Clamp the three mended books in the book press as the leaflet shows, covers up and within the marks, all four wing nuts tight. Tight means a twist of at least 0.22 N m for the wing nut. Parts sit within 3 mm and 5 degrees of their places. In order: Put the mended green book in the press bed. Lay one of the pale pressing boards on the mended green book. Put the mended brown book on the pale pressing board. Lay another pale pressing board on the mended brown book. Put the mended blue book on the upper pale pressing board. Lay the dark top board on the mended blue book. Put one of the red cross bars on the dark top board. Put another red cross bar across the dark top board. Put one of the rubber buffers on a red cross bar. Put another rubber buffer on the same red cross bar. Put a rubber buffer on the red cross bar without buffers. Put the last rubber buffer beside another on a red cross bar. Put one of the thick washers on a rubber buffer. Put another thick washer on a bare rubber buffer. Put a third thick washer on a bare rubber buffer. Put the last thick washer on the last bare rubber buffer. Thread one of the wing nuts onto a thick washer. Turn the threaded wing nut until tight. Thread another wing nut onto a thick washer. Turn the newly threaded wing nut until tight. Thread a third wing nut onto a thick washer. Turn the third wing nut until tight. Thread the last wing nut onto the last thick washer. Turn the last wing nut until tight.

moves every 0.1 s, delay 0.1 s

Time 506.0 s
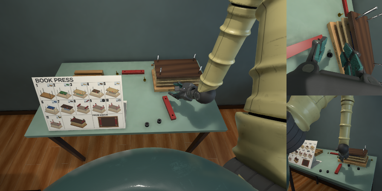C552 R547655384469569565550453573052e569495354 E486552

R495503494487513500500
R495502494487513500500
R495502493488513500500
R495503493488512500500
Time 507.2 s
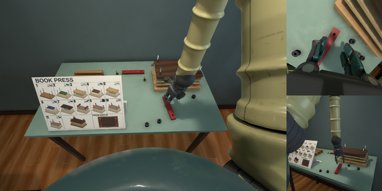C552 R541660374497596526588490547052e545485346 E486552

R497510494487513500500
R497514494488512500500
R498517494490510501500
R499514496493507501500
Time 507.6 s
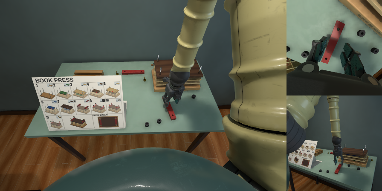C552 R539664371501600508595497531052e540488349 E486552

R500510498495505500500
R499505499
R499501499499501500500
hold
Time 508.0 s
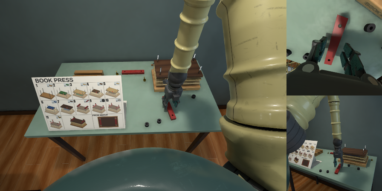C552 R539669370500600500597500523052e539492352 E486552

hold
hold
hold
R499507500
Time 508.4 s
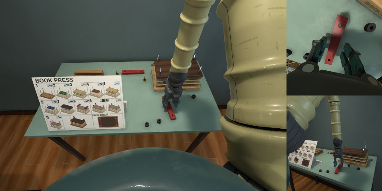C552 R539669370500600500597500522052e539492352 E486552

R500513500500499500496
R500514500
R500510500500500500496
R500506499
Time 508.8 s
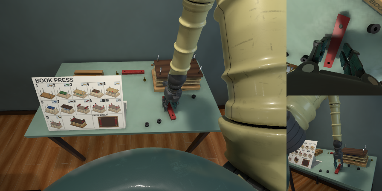C552 R539673370500600500597500523048e539496355 E486552

R500502500
R500501500
R500501500500500500496
hold
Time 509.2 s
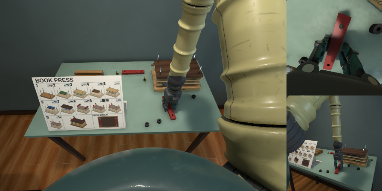C552 R539675370500600500597500523044e539498357 E486552

R500499500500500500460
hold
hold
hold
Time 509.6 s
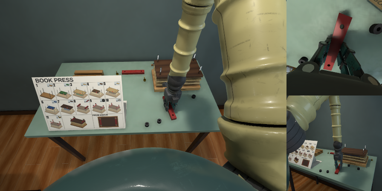C552 R539675370500600500597500523029e539498357 E486552

hold
hold
R499489500
R499477501
R500464502
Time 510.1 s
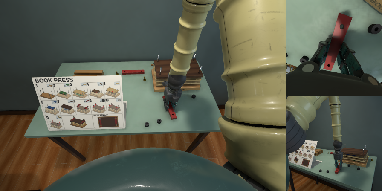C552 R539672370500600500597500523029e539496355 E486552

R502457505
R506456510
R510458514
R512459517
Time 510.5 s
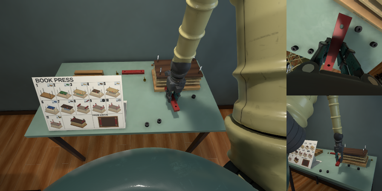C552 R541654374500600500597500523029e540482343 E486552

R513461517500501500500e500477474
R516465521500502499500e500483480
R518470525500503499500e505489486
R522475529500504500500e507494493
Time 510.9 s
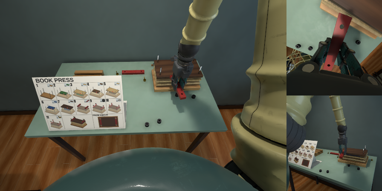C551 R548637383500600500598500521029e542472332 E486552

R524478531500504500500e509498498
R525479532500504500500e510500501
R526480532500504499500e510502502
R527482532501504499500e511503505
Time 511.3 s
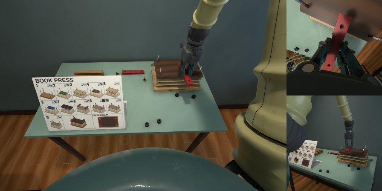C552 R558627396500600500599500515029e546470330 E486552

R527486533501504500500e511506508
R529492536500503500500
R529498538500502500500
R529501538501503499500
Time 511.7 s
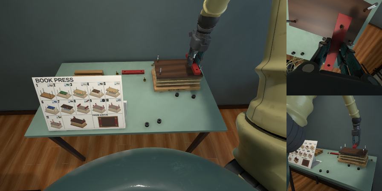C552 R571622412500600499600500510029e552473334 E486552

R528501536501503499500
R523503532
R519506528501501500500
R513510519501501500500
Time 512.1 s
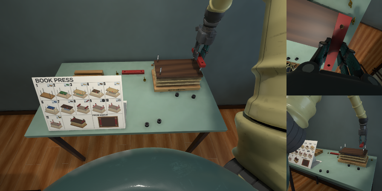C552 R582623427500600500600500507029e558481343 E486552

R507512509
R501507502
R499501499
hold
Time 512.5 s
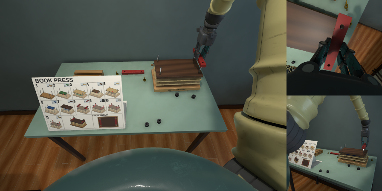C552 R585628431500600500600500506029e561486347 E486552

hold
hold
hold
hold
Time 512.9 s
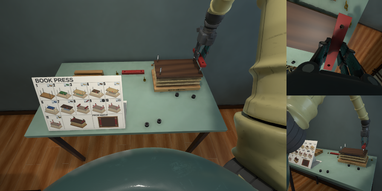C552 R585627431500600500600500506029e561486347 E486552

R499500498
R500502497
R500503498
R500502499
R499502499
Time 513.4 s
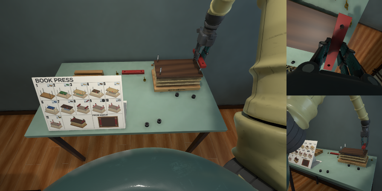C552 R585628430500600500600500506029e561486348 E486552

R499502499
R500502500
R500503500
R499503499
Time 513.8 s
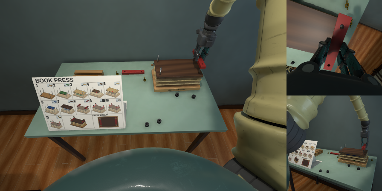C552 R585630430500600500600500506029e561487348 E486552

R499503499
hold
hold
hold
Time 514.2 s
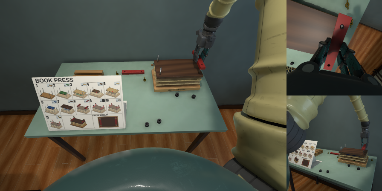C552 R585631430500600500600500506029e561487349 E486552

R499503499499500500500
R499506499
R500508499
R500508499
R500507499
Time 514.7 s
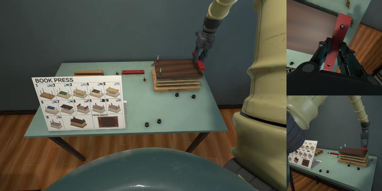C552 R585633430500600500600500506029e562489350 E486552

R500506500
R500504500
hold
hold
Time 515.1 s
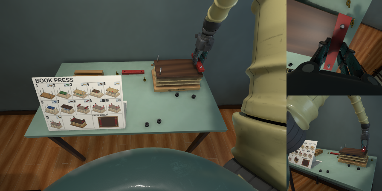C552 R585636430500600499600500506029e562491351 E486552

hold
R499500500
R499502500
R499503500
R499503500
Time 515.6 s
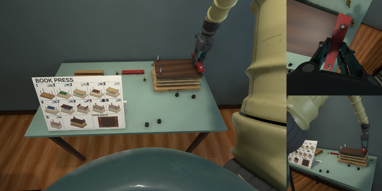C552 R585637430500600499600500506029e562491352 E486552

R500503500
R500503500
hold
hold
